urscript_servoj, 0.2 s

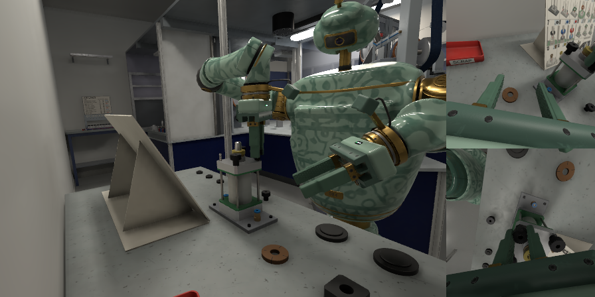R joints 123 20 -96 99 -105 108 -70, 472 -47 1014, 0 0 -100, 92 39 0, 22. L joints 70 59 -61 129 66 -47 -142, 532 111 985, 60 -67 -44, -74 -67 0, 57. Torso joints 236. Base. Camera 893 317 1125, -64 -74 -18, -75 66 -5
servoj([2.1516, 0.3535, -1.6696, 1.7274, -1.8342, 1.8772, -1.2173]) # right
rq_move(204) # right
servoj([1.2253, 1.0248, -1.0575, 2.2516, 1.1567, -0.8160, -2.4708]) # left
rq_move(124) # left
set_torso([0.236])
set_base([0.000, 0.000, 0.0000])

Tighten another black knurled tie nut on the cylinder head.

servoj([2.1251, 0.3601, -1.6221, 1.7348, -1.8865, 1.9230, -0.7035]) # right
rq_move(255) # right
servoj([1.2336, 1.0261, -1.0549, 2.2559, 1.1637, -0.8227, -2.4665]) # left
set_torso([0.234])
set_base([0.000, 0.000, -0.0002])
